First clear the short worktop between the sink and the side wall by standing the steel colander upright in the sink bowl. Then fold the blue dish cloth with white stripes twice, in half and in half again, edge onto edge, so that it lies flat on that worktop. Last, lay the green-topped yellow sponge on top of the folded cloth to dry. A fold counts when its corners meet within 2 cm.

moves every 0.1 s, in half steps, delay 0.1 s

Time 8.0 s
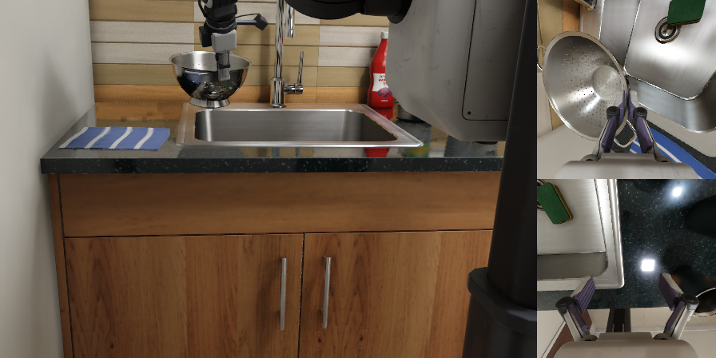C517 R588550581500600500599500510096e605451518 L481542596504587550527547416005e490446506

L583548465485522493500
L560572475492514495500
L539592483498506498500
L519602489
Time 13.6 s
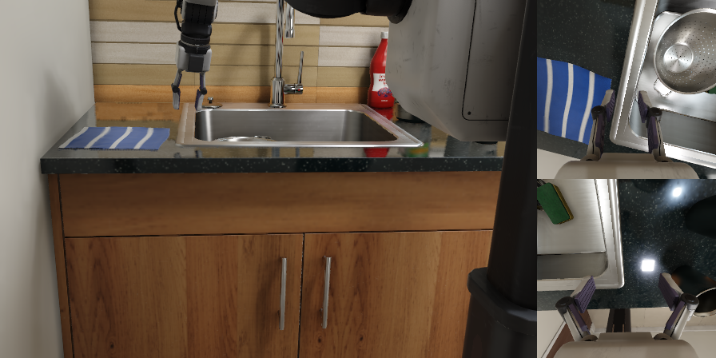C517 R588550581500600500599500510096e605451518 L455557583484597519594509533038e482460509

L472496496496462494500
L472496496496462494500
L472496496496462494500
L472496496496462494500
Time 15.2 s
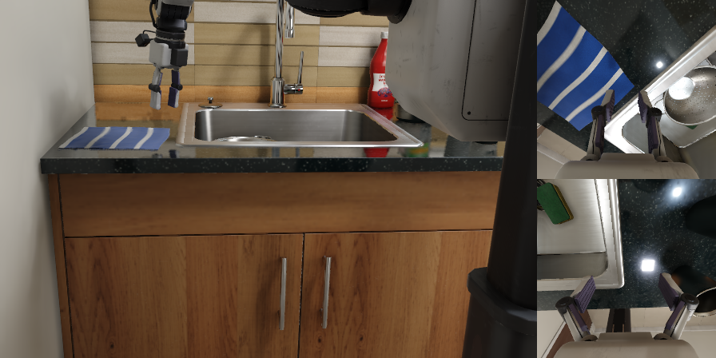C517 R588550581500600500599500510096e605451518 L443557583488599506567504574038e478473510

hold
L504516500502500502488
L506536504504500504500
L506544506504502504500
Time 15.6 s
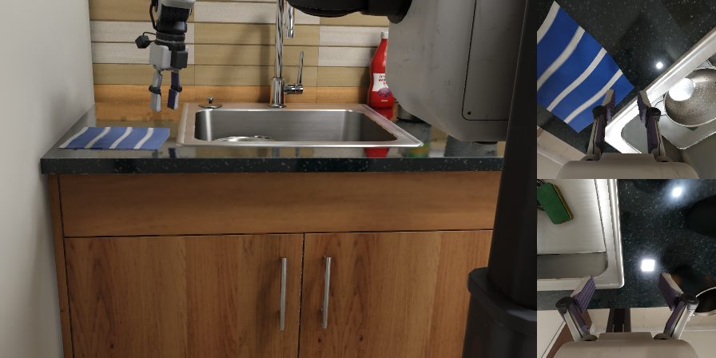C517 R588550581500600500599500510096e605451518 L444560584487599507567504574026e478476511

L504536504504502504500
L504526500
L504520496
L504518494
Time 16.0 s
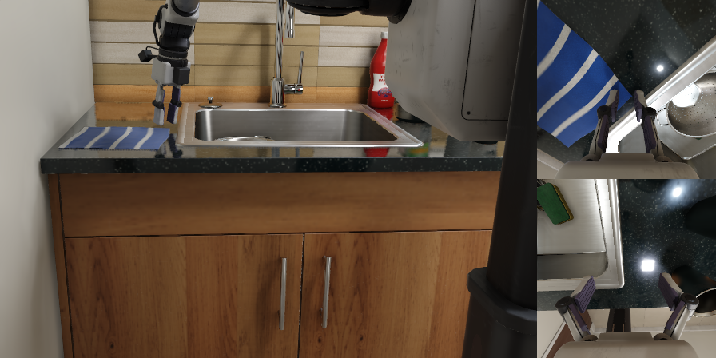C517 R588550581500600500599500510096e605451518 L444567585485598509568504573026e479480512

L504516494
L504508496
L502504496
hold
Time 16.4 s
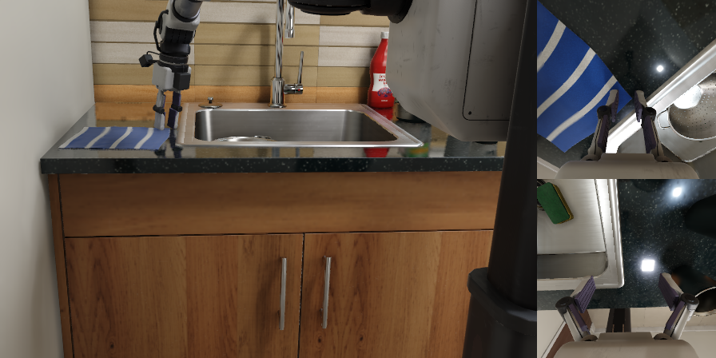C517 R588550581500600500599500510096e605451518 L444569585485598509568504573026e479483512

hold
L502500494500500500474
L502496494
hold
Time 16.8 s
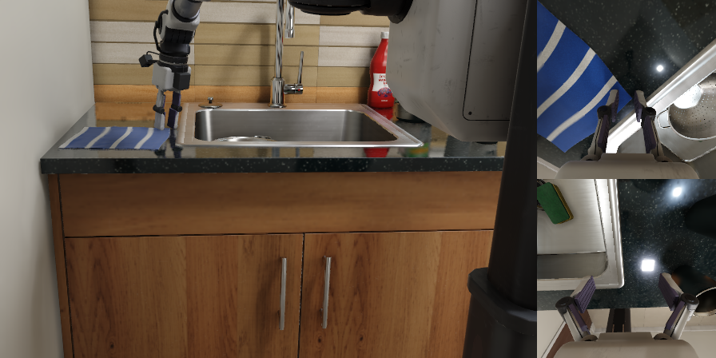C517 R588550581500600500599500510096e605451518 L444569585485599509568504573011e479483512

hold
hold
hold
hold
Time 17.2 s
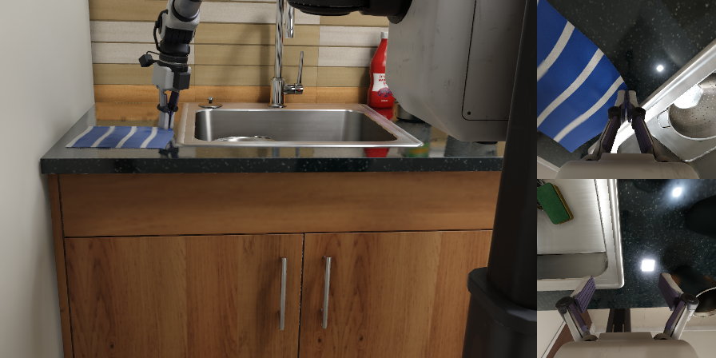C517 R588550581500600500599500510096e605451518 L444569585485598509568504573002e479483512

L502498496
hold
hold
hold
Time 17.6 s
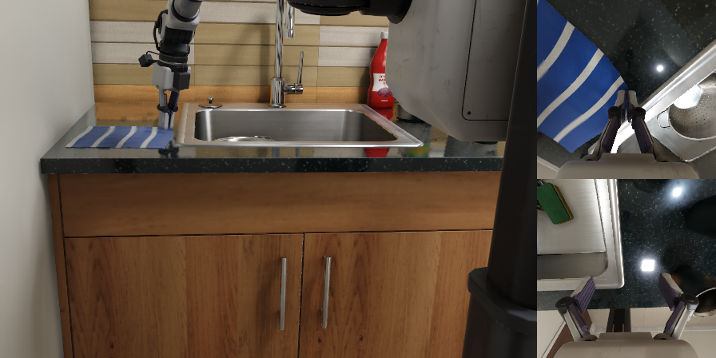C517 R588550581500600500599500510096e605451518 L444569585485598509568504573002e479483512

hold
L495484484504486498500
L488472469506472494500
L485462459509464493500
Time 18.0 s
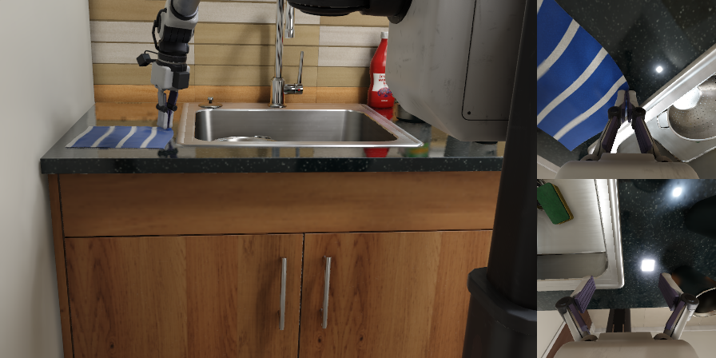C517 R588551582500600500599500510096e605451518 L442567583486598510561501579002e477477510

L486464451507462491500
L486468447507462491500
L487474443507462491500
L487480439507462493500
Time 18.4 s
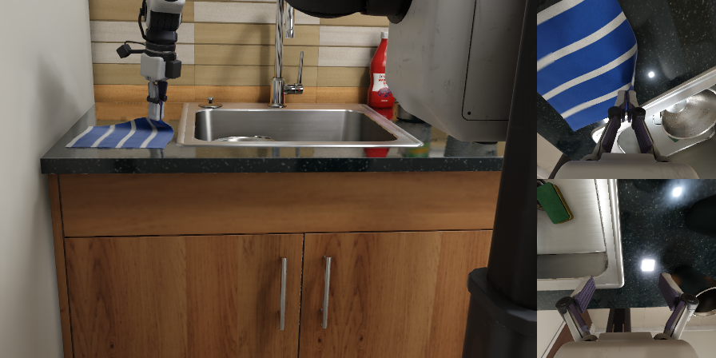C517 R588550581500600500599500510096e605451518 L439561573489599513538492592002e470463504

L487486437505464492500
L489492437505464492500
L491498437507462491500
L495504437507462491500
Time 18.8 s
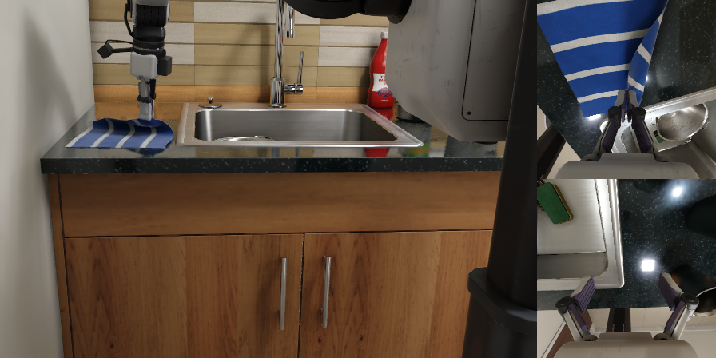C517 R588550581500600500599500510096e605451518 L436559562491599514516487598002e464456497

L499510440507462491500
L502516446505462492500
L504522450507462493500
L505524458507464493500
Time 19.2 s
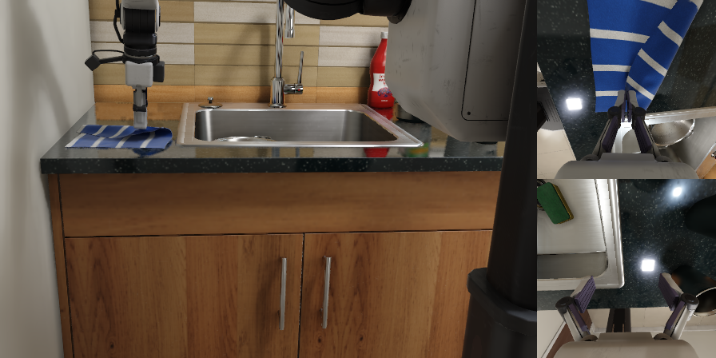C517 R588550581500600500599500510096e605451518 L436563550493598518485481597002e454452487

L507522466507468493500
L506512478502480494500
L505504488
L504498494500498500500
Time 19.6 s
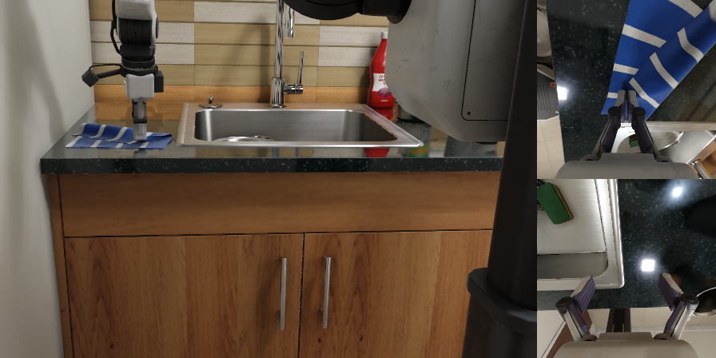C517 R588550581500600500599500510096e605451518 L436566546494598519470480593002e451453484

hold
hold
hold
hold
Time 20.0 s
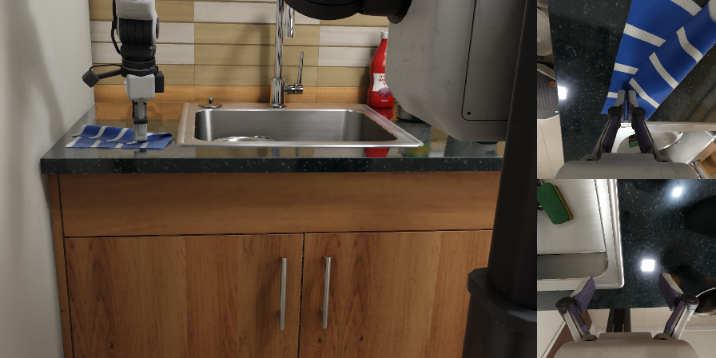C517 R588550581500600500599500510096e605451518 L436566545494598519470480593002e451452484

hold
hold
hold
hold
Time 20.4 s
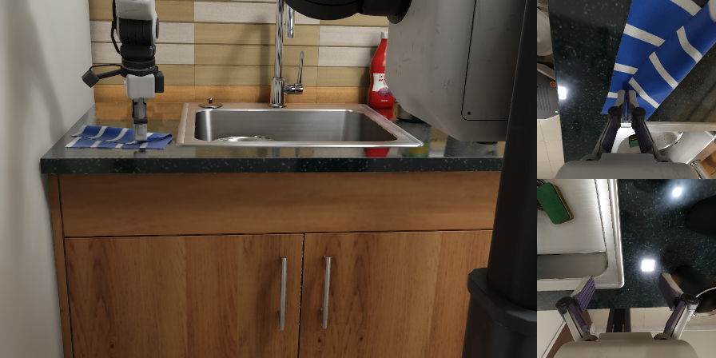C517 R588550581500600500599500510096e605451518 L436566546494598519470480593002e451452484

hold
hold
hold
hold
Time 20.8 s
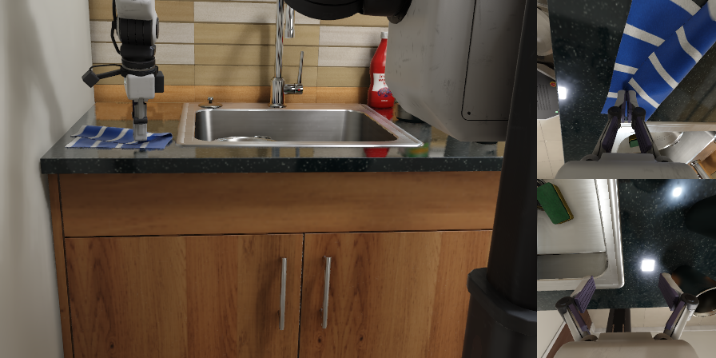C517 R588550581500600500599500510096e605451518 L436566546494598519470480593002e451452484

hold
hold
hold
hold
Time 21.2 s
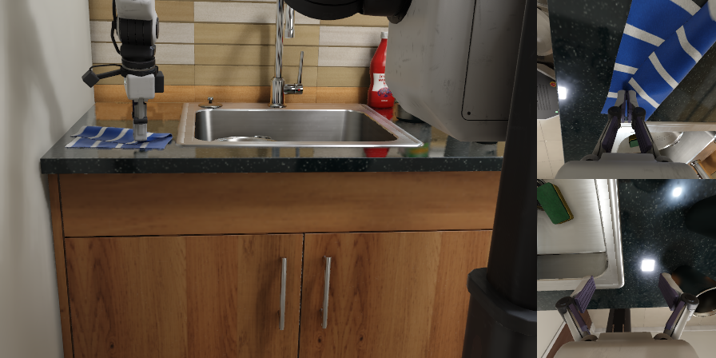C517 R588550581500600500599500510096e605451518 L436566546494598519470480593002e451452484

hold
hold
hold
hold
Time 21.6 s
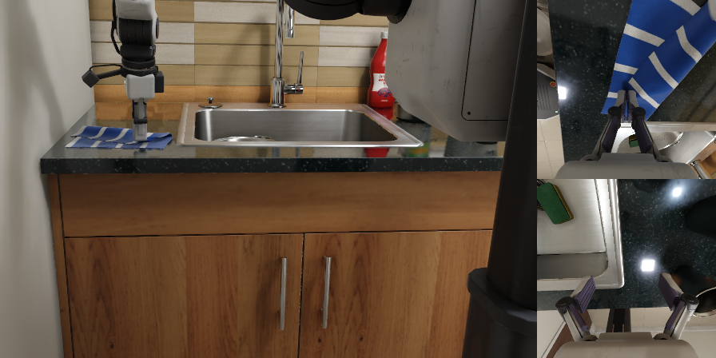C517 R588550581500600500599500510096e605451518 L436566545494598519470480593002e451452484

hold
hold
hold
hold
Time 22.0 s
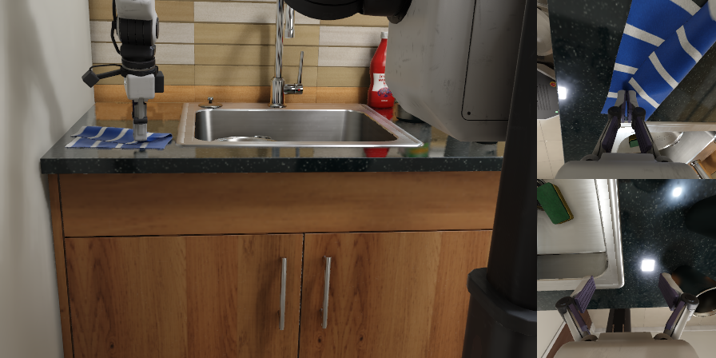C517 R588550581500600500599500510096e605451518 L436566546494598519470480593002e451452484

hold
hold
hold
hold
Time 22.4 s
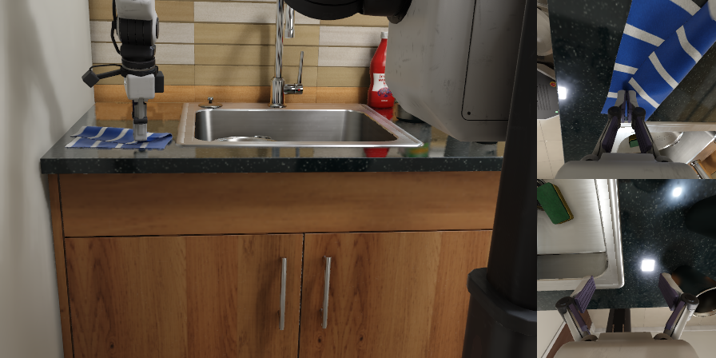C517 R588550581500600500599500510096e605451518 L436566546494598519470480593002e451452484

hold
hold
hold
hold
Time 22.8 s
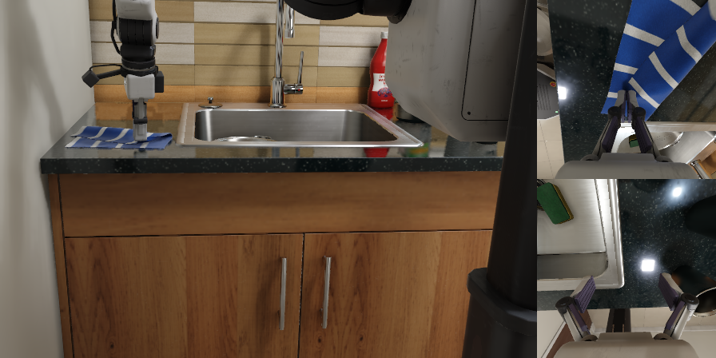C517 R588550581500600500599500510096e605451518 L436566546494598519470480593002e451452484

hold
hold
hold
hold
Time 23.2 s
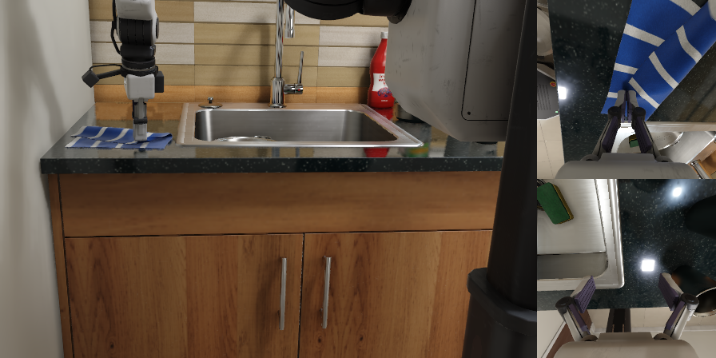C517 R588550581500600500599500510096e605451518 L436566545494598519470480593002e451452484

hold
hold
hold
hold
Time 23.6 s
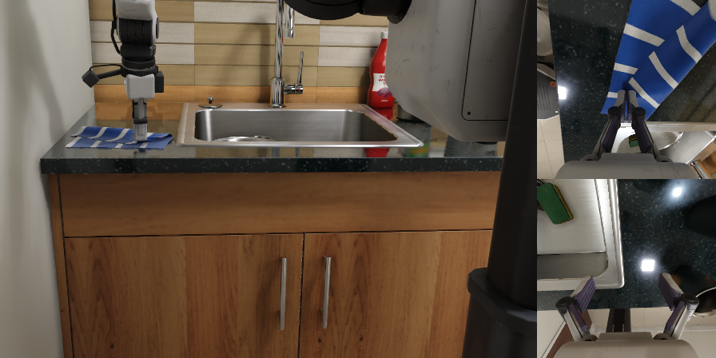C517 R588550581500600500599500510096e605451518 L436566546494598519470480593002e451452484

hold
hold
hold
hold
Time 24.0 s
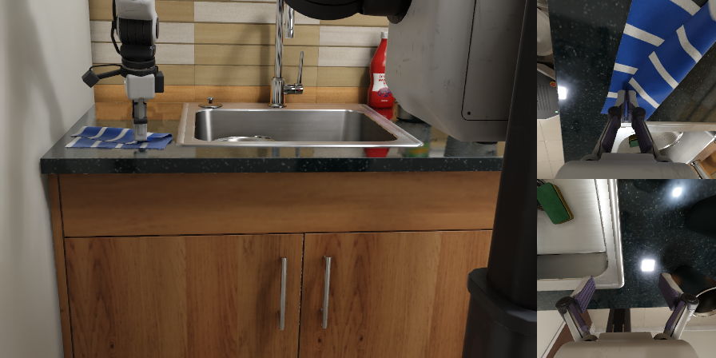C517 R588550581500600500599500510096e605451518 L436566545494598519470480593002e451452484

hold
hold
hold
hold
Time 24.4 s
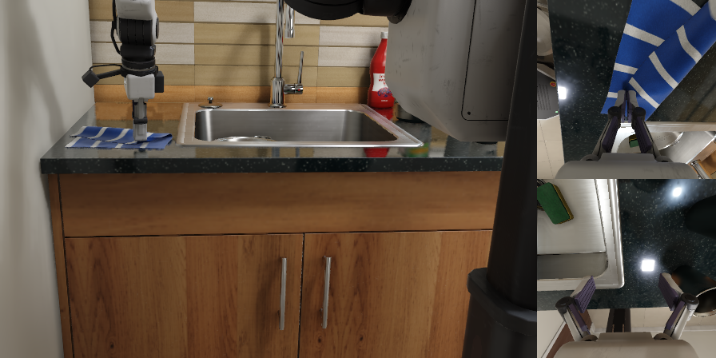C517 R588550581500600500599500510096e605451518 L436566546494598519470480593002e451452484

hold
hold
hold
hold
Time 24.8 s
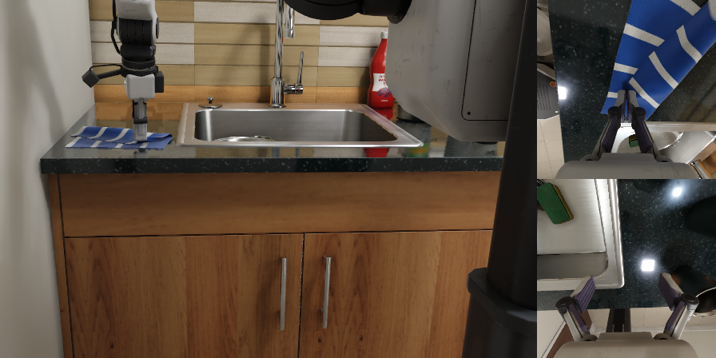C517 R588550581500600500599500510096e605451518 L436566546494598519470480593002e451452484

hold
L502498496500500500524
hold
hold
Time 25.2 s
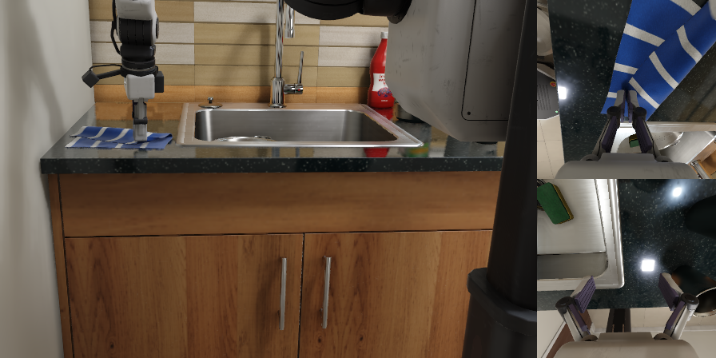C517 R588550581500600500599500510096e605451518 L436566545494598519470480593020e451453484

hold
hold
hold
L502492498
